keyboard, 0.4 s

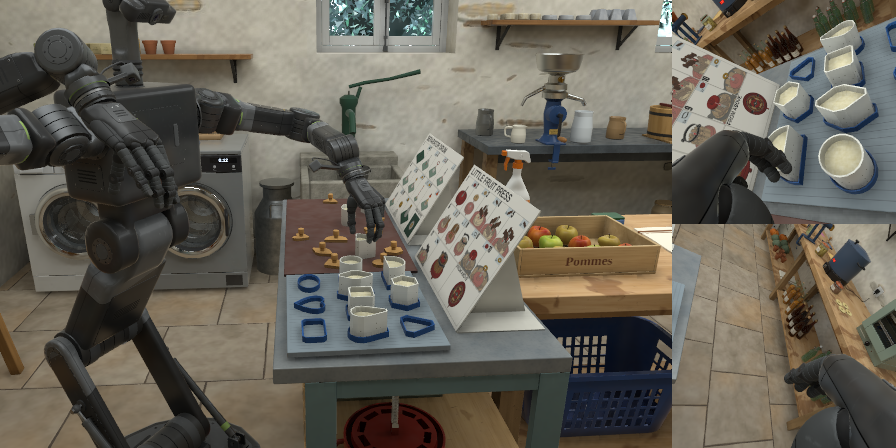R -296 225 825, 0 100 0, 89 0 -45, 96, tips 15 -12 123, 21 106 124, 4 106 125, -13 107 122, -28 104 102. L 68 470 1334, 0 100 -1, -60 1 80, 61, tips 15 -9 124, 24 -84 126, 6 -85 125, -10 -40 66, -21 -40 59. Base. Camera 587, 0 32 95, 100 0 0

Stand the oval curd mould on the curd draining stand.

R> w1 L> a2 w95 q12 l1
